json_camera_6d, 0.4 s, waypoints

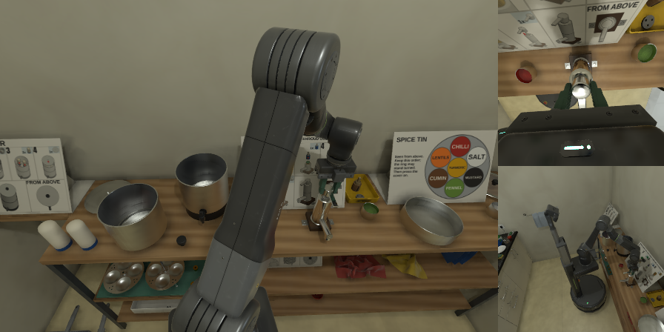R 268 80 779, 0 76 65, 100 -3 4, 35. Base. Camera 1531, 0 -76 -65
{"arm": {"position": [0.268, 0.080, 0.779], "rotation": [-0.045, -0.645, 0.763, 0.999, -0.028, 0.035], "gripper": 0.035}, "base": [0.000, 0.000, 0.000]}

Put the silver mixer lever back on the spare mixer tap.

{"arm": {"position": [0.268, 0.091, 0.788], "rotation": [-0.054, -0.645, 0.763, 0.999, -0.034, 0.041], "gripper": 0.000}, "base": [0.000, 0.001, 0.000]}
